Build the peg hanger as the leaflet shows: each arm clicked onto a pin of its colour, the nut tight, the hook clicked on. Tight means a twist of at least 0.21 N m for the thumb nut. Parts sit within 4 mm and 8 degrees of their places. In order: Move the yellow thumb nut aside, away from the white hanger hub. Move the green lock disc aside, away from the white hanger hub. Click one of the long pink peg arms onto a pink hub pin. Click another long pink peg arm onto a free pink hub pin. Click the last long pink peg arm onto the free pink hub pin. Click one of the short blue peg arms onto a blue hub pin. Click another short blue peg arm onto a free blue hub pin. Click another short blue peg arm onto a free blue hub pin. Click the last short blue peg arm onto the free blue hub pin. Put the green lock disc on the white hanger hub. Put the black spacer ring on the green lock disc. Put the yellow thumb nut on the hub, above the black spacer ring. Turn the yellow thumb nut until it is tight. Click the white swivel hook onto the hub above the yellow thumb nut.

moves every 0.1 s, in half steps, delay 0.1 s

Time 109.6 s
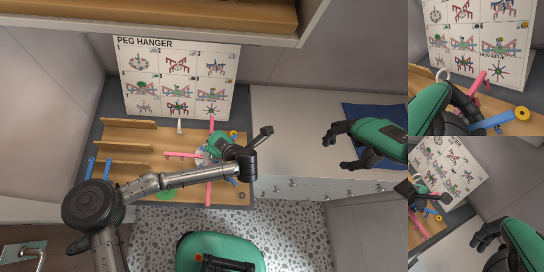C567 R581599281501600500466500594040t515519624i523574625m507574625r490541566l478539560e643541193 L529658307521596519573497432006t515466624i519445625m508444624r490457556l478458551e457609252

L505498504476498527500
L505498504479500524500
L504498502487500514500
hold
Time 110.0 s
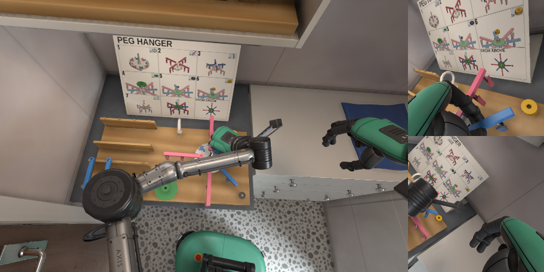C567 R581599281501600500466501594040t515519624i523574625m507574625r490541566l478539560e643541193 L529658307506600504573499432006t515466624i520445625m508444625r490457556l478458551e465606256

hold
L500498500500500500500t504472488i500515493m498511494
Lt501490497i500505498m499504498
Lt500501500i500499500m500499500
Lt500501500i500499500m500499500
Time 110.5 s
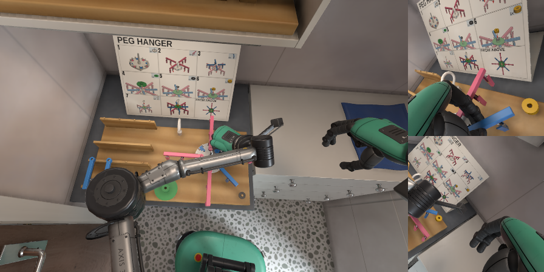C567 R581599281501600500466500594040t515519624i523574625m507574625r490541566l478539560e643541193 L529658307505600504573499432007t514467624i520445625m508443625r490457556l478458551e466606256

Lt500501500i499498500m500498500
Lt501501500i499498500m500498500
Lt501504500i499494500m500494500r500501501l500501501
Lt501508500i501491500m500492500r500500503
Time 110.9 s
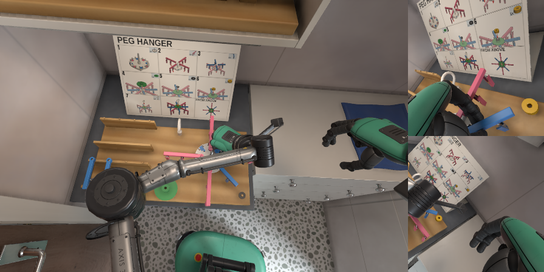C567 R581599281501600500466500594040t515519624i523574625m507574625r490541566l478539560e643541193 L529658307505600504573499432014t515469624i519442625m508440625r490457556l478458551e466606257

Lt500505500i503492500r500501504l501502505
Lt500502500m499497500r500503505l501501504
Lt500499500i502497500r500502506l501502504
L498498499i502499500m499500500l500501505
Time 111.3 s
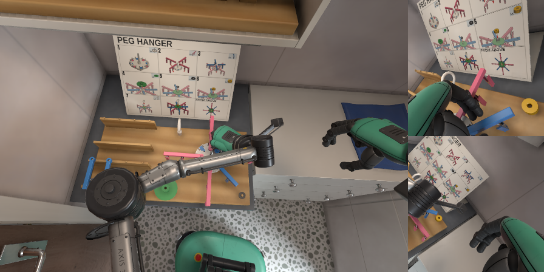C567 R581599281501600500466500594040t515519624i523574625m507574625r490541566l478539560e643541193 L529658307505600504573499432026t515474624i522434625m507433625r490460562l479461555e466606256

Lr500499503
Lr500500502
L501496498
L501484498
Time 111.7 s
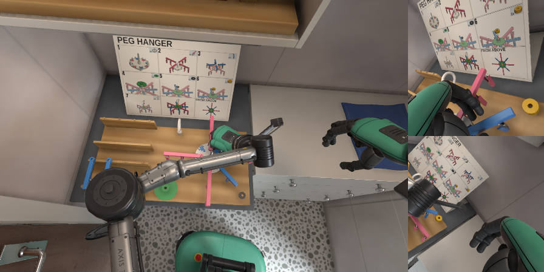C567 R581599281501600500466500594040t515519624i523574625m507574625r490541566l478539560e643541193 L529657307505600504573499432025t515474624i524434625m506433625r490460566l478461559e466606256

L498470499500498500500
L480456496500494500500
L456448490498490499500e467462490
L425450481497484501500e448446480
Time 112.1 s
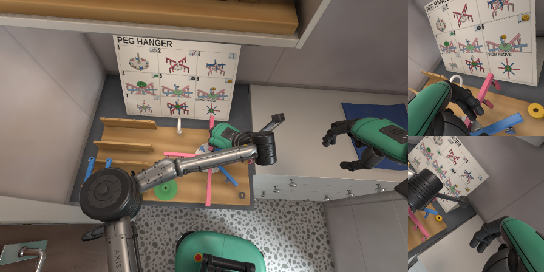C567 R581599281501600500466501594040t515519624i523574625m507574625r490541566l478539560e643541193 L524649306505600504576499435025t515474624i524434625m506433625r490460566l478461560e462602255

L402454475497480501500e432442466
L393458471497478501500e427444456
L391460471497476503500e428462450
Re499504497 L391464471497476503500
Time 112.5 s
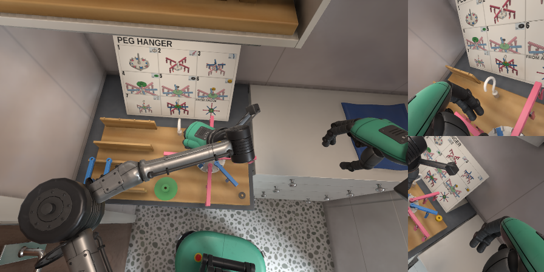C567 R581598281501600500466500594040t515519624i523574625m507574625r490541566l478539560e643540193 L503639300504600504585499448025t515474624i524434625m506433625r490460566l478461560e447591247

L389476470497476503500
L388486472497476503500e439504439
L385492473497476501500e440496431
L385508468497476501500
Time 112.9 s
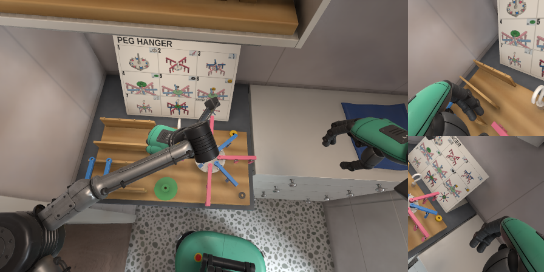C567 R581598281501600500466500594040t515519624i523574625m507574625r490541566l478539560e643541193 L479636294502600503593499463025t515474624i524434625m506433625r490460566l478461560e433591233

L388520467497476503500
L391530471497476503500
L394538472497476501500
L394544472497478501500
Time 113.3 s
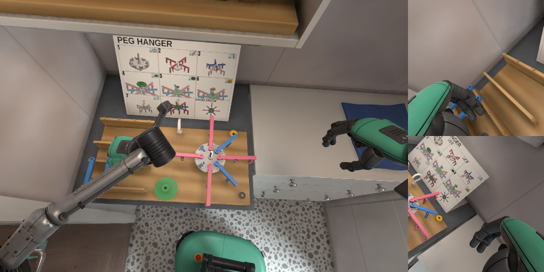C567 R581599281501600500466500594040t515519624i523574625m507574625r490541566l478539560e643542193 L455642288501600501598499481025t515474624i524434625m506433625r490460566l478461560e424595217

L397544471497480501500
L413542476499482502500
L432538480499484502500
L463530491499490502500
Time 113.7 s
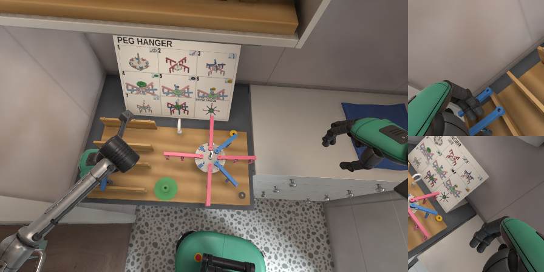C567 R581599281501600500466500594040t515519624i523574625m507574625r490541566l478539560e643542193 L436651283501600500600499494025t515474624i524434625m506433625r490460566l478461560e420597206

L486524496499494502500
L500512500
hold
hold
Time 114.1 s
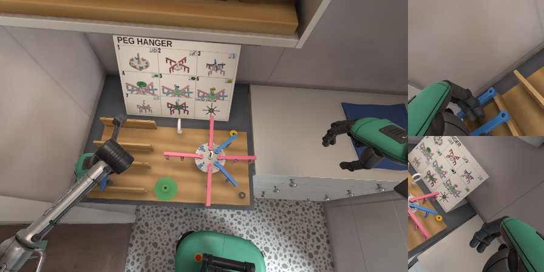C567 R581599281501600500466501594040t515519624i523574625m507574625r490541566l478539560e643542193 L434655282500600500600500497025t515474624i524434625m506433625r490460566l478461560e420597206

hold
L500516500
L500530500
L500532500
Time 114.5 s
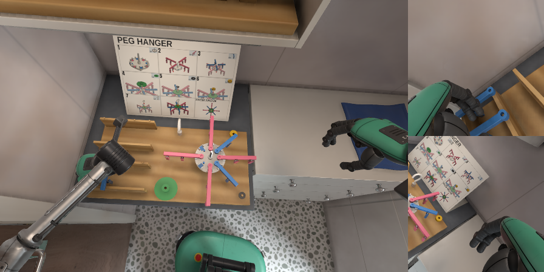C567 R581599281501600500466500594040t515519624i523574625m507574625r490541566l478539560e643541193 L434658282500600500600500497025t515474624i524434625m506433625r490460566l478461560e420598207

L498526499
L499516497
hold
hold
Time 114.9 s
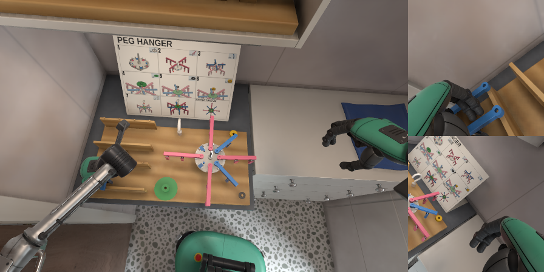C567 R581599281501600500466500594040t515519624i523574625m507574625r490541566l478539560e643541193 L434662282500600500600500497025t515474624i524434625m506433625r490460566l478461560e420598207

hold
Lt500495500i500504500m500505500
L499498502
Lt500495500i500504500m500505500
Lt500495500i500505500m500505500
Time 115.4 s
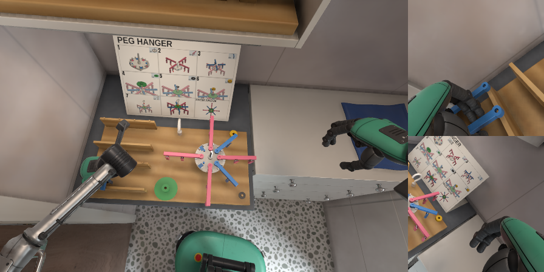C567 R581599281501600500466500594040t515519624i523574625m507574625r490541566l478539560e643541193 L434662282500600500600500497016t515469624i524437625m506438625r490460566l478461560e420598207

Lt500496500m500505500
Lt500496500i500505500m500505500
Lt500499500i500501500m500501500
Lt500491497i499503499m500504498r500500499l501499499
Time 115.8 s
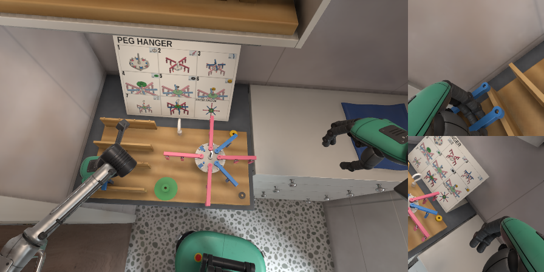C567 R581599281501600500466500594040t515519624i523574625m507574625r490541566l478539560e643541193 L434662282500600500600500497010t515466625i524441626m507442626r490460566l478461560e420598207

Lt501483494i499506497m499507496r500500497l501500497
Lt502479492i498509497m499510495
Li498509496r500500497l501500497
Li498510496m499511495r500500497l501500497
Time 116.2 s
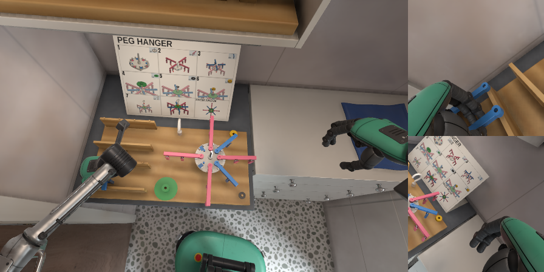C567 R581599281501600500466500594040t515519624i523574625m507574625r490541566l478539560e643542193 L434662282500600500600500497007t515464624i523441625m506442625r490460563l479461557e420598207

hold
Lr500500497l500500498
Lt502480492i499510497m500510495r500500497l500500498
hold
hold
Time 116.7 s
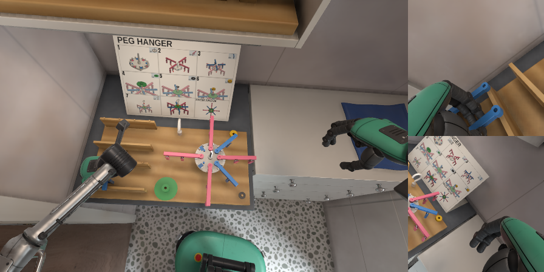C567 R581599281501600500466500594040t515519624i523574625m507574625r490541566l478539560e643541193 L434662282500600500600500497007t515464624i523442625m506443625r491460559l479461553e420598207

L500496500r499499498l500499499
L503488499
L506476501500502500500
L532470501500510500500r500498499l500499499
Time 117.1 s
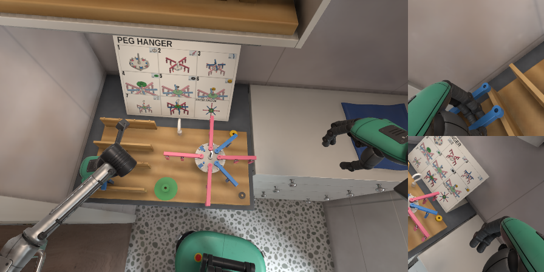C567 R581599281501600500466501594040t515519624i523574625m507574625r490541566l478539560e643542193 L434660282500600500600500497007t515464624i524442625m506443625r490459557l479460552e420598207

L574470501500524500500
L605472504500534500500
L616474504498538499500
L618476505498538499500
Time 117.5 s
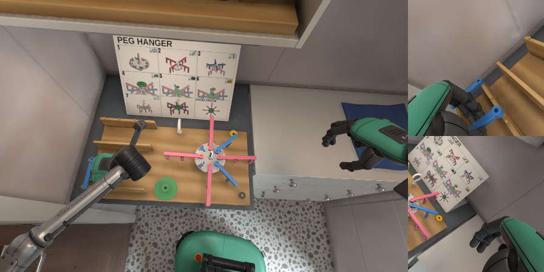C567 R581599281501600500466500594040t515519624i523574625m507574625r490541566l478539560e643541193 L451654283500600500598500478007t515464624i524442625m506443625r490458556l478459551e422597213

L618480503501538498500e522494555
L618486503501538498500e532490564
L618490503500536500500
L618494503498536499500
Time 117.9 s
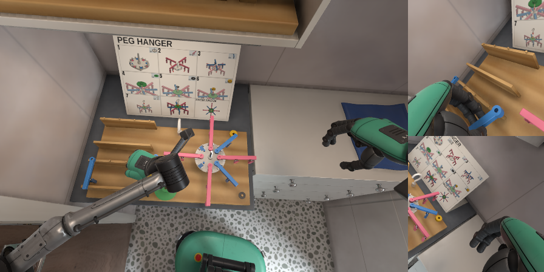C567 R581599281501600500466500594040t515519624i523574625m507574625r490541566l478539560e643541193 L476650283500600500587500451007t515464624i524442625m506443625r490458556l478459551e429596227

L620498504499536497500
L605504504501534498500
L578514501501526498500e540500543
L546522498501516498500e524500525
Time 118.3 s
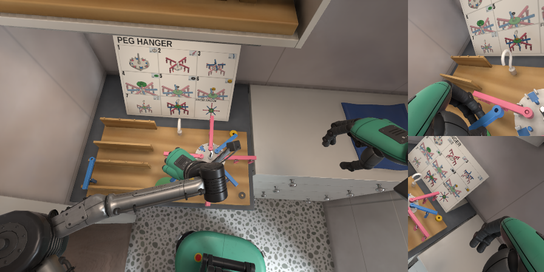C567 R581599281501600500466501594040t515519624i523574625m507574625r490541566l478539560e643541193 L500650284500600500572500431007t515464624i524442625m506443625r490458556l478459551e439596240

L520522500501508498500
L504518500
L500506500500502500500
L498502499
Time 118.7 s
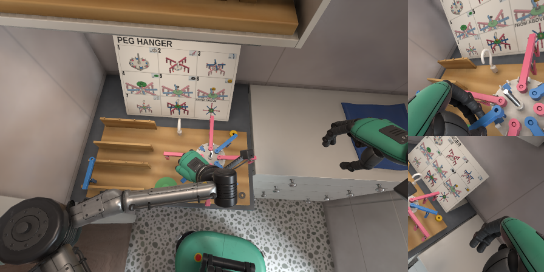C567 R581599281501600500466500594040t515519624i523574625m507574625r490541566l478539560e643542193 L504654284500600500569500427007t515464624i524442625m506443625r490458556l478459551e441597241

hold
hold
Lt501481492i498510496r500499499l500499500
hold
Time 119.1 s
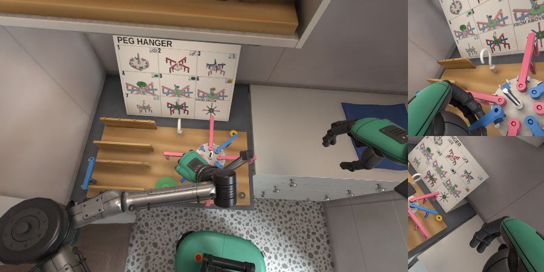C567 R581599281501600500466500594040t515519624i523574625m507574625r490541566l478539560e643542193 L504655284500600500568500427007t515464624i524442625m506443625r490458556l478459551e440597241

L502500501500506500500
L504500502500510500500
L503502499
L501506498
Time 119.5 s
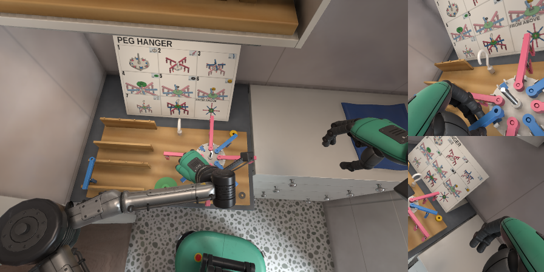C567 R581599281501600500466500594040t515519624i523574625m507574625r490541566l478539560e643542193 L505655284500600500565500424007t515464624i523442625m506443625r490457556l478458551e440597241

L500508500
L500508500
L500508500
L500508500
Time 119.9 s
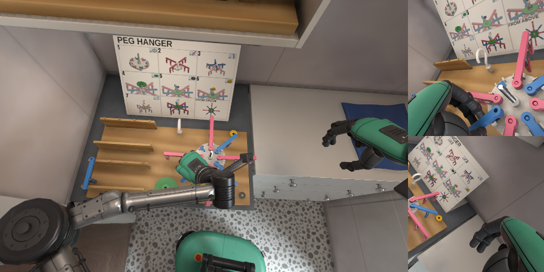C567 R581599281501600500466500594040t515519624i523574625m507574625r490541566l478539560e643542193 L505657284500600500565500424007t515464624i523442625m506443625r490457556l478458551e440598241

hold
hold
hold
L500502500497500503500t503472488i498514494m499514493
L502504501492498508500t503468485i497517493m499516492
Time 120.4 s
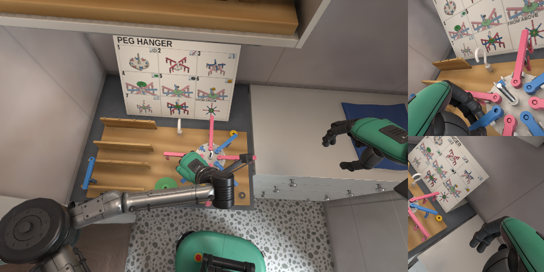C567 R581599281501600500466500594040t515519624i523574625m507574625r490541566l478539560e643542193 L505657284500600500565500424007t515464624i523442625m506443625r490457556l478458551e440598241

L504504502488498512500t504467484m499517491
L506504502484500517500
L505502504481500520500
L505502504479500524500e547486533
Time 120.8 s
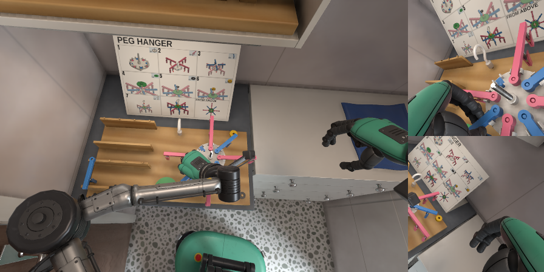C567 R581599281501600500466500594040t515519624i523574625m507574625r490541566l478539560e643542193 L505658284490599490566499425006t516464624i523443625m509443625r490457556l478458551e447598247

L505504504480500522500e549476532
L505504504483500519500e543470527
L502504501488502512500
L500502500496502505500e510484507
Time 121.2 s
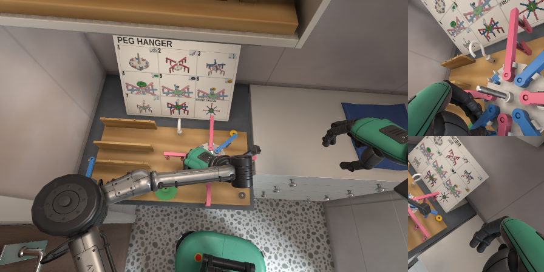C567 R581599281501600500466501594040t515519624i523574625m507574625r490541566l478539560e643541193 L505658284476594477566499425006t515464624i523443625m509443625r490457556l478458551e455593252

L498500499508500491500e491470492
L497498497518500477500
L496496494523500473500m496517489
L496500494521500476500
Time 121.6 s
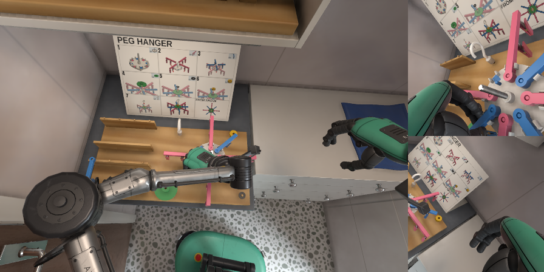C567 R581598281501600500466500594040t515519624i523574625m507574625r490541566l478539560e643541193 L505658284485598485566499425006t515464624i523443625m509443625r490457556l478458551e449590248

L497496497513500486500
L499496497504500495500m503515492
hold
L498498499
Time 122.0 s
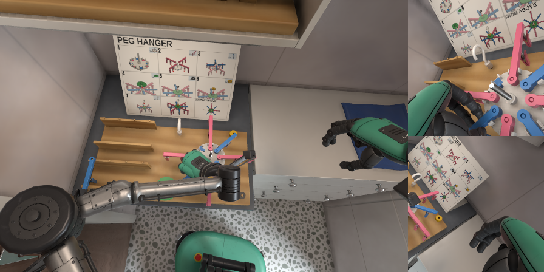C567 R581599282501600500466501594040t515519624i523574625m507574625r490541566l478539560e643541193 L505658284493600493565499424006t515464624i523443625m504444624r490457556l478458551e445591245

Lt502474489i498512495m499512494
Lt500491497i499504498m498505498
Lt499500500i500499500m499500500
L500498500t499501500i500499500m500499500
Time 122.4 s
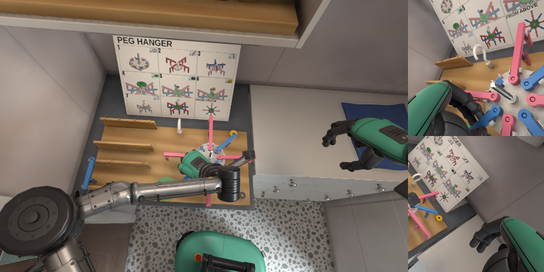C567 R581599281501600500466500594040t515519624i523574625m507574625r490541566l478539560e643541193 L505658284493600493565499424007t516465624i523442625m505443625r490457556l478458551e445591245

Lt500501500i500498500m499498500
Lt500502500i500498500m499498500
Lt500505500i500494500m499494500r500501501l500501501
Lt500507499i500493500m501492500r500501502l500500503
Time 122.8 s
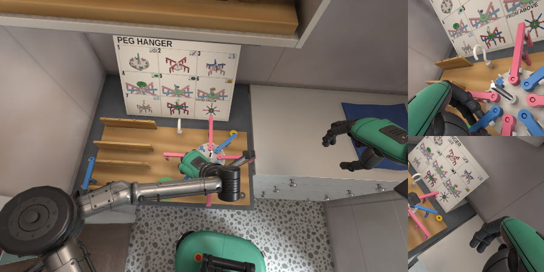C567 R581599281501600500466500594040t515519624i523574625m507574625r490541566l478539560e643541193 L505658284493600493566499425014t515468624i523439625m504440625r490457556l478458551e445590245

Lt500505500i501495500r500502506l500501504
Lm502497500r500501504l501503504
Lr500503504l501502505
L501498498m501500500r500502503
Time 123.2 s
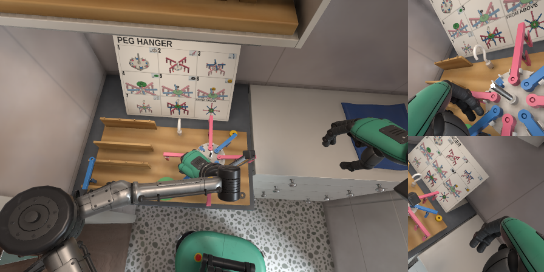C567 R581599281501600500466500594040t515519624i523574625m507574625r490541566l478539560e643541193 L505658284493600493566499424025t515474624i524434625m506434625r490460561l478461556e445590245

Lr500501503
L500498500r500500502l500500502
L500496500i500499500r500500502
L496486500r500500502
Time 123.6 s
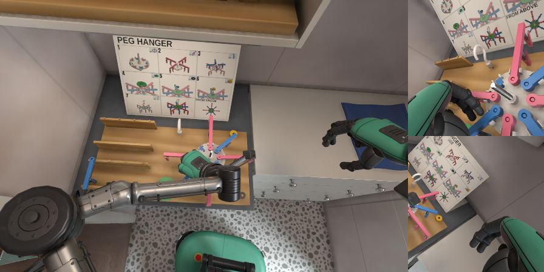C567 R581599281501600500466500594040t515519624i523574625m507574625r490541566l478539560e643541193 L505658284493600493566499424025t515474624i524434625m506434625r490461564l478461559e445590245

L487474501500496500500r500499501
L451472498503486499500r500499501e466490468
L412478497503474499500e441498444
L389480496503468497500e434504430
